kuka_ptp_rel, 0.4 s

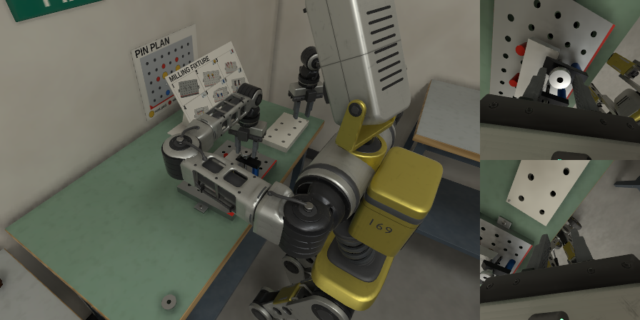R joints 95 82 -81 130 -80 100 -94, 311 -312 157, 0 0 -100, -60 -80 0, 36. L joints 91 5 -87 94 91 -93 -166, 374 -60 114, 0 0 -100, -96 -27 0, 46. Torso joints 408. Base. Camera -36 541 740, 43 -60 -67, -80 -60 2

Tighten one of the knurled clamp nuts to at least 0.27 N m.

R: PTP_REL {A1 1.23, A2 -0.41, A3 0.95, A4 -0.56, A5 1.51, A6 1.57, A7 0.17}
L: PTP_REL {A1 2.17, A2 0.01, A3 -0.30, A4 0.07, A5 2.01, A6 0.40, A7 12.25}
SET_torso({t1 -10.3})
